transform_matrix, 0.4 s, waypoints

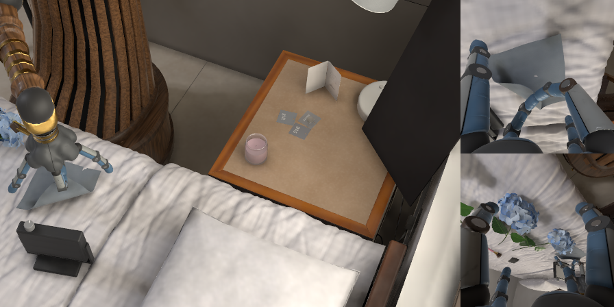R 439 -51 275, 38 20 -91, -4 98 20, 195, tips 0 -110 179, 109 0 179, 0 109 179, -109 0 179. L 552 385 124, 0 1 -100, -76 -65 0, 0, tips 0 7 162, 128 0 172, 0 -8 162, -115 0 177. Camera 1216 1197 1507, -53 -27 -80, -43 90 -1
right matrix: -0.926 -0.036 0.375 0.439 0.043 0.979 0.199 -0.051 -0.375 0.200 -0.905 0.275; gripper: 0.195; thumb: 0.000 -0.110 0.179; index: 0.109 0.000 0.179; middle: 0.000 0.109 0.179; ring: -0.109 0.000 0.179
left matrix: 0.650 -0.760 0.000 0.552 -0.760 -0.650 0.007 0.385 -0.005 -0.005 -1.000 0.124; gripper: 0.000; thumb: 0.000 0.007 0.162; index: 0.128 0.000 0.172; middle: 0.000 -0.008 0.162; ring: -0.115 0.000 0.177

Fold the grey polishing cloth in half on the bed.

right matrix: -0.930 -0.035 0.366 0.440 0.040 0.980 0.195 -0.051 -0.365 0.196 -0.910 0.275
left matrix: 0.472 -0.881 -0.001 0.533 -0.881 -0.472 0.010 0.387 -0.009 -0.004 -1.000 0.120; thumb: 0.000 0.002 0.158; index: 0.130 0.000 0.170; middle: 0.000 0.001 0.156; ring: -0.117 0.000 0.177
